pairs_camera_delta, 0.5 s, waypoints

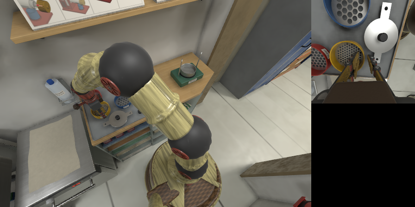R -339 66 803, -1 53 85, 59 69 -43, 30. Base. Camera 775, 0 -53 -85

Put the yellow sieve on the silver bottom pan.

position x=+0 y=+10 z=+15 rotation rx=+0.1 ry=-0.1 rz=+0.0 | base forward=+0 left=+0 turn_left=+0.0
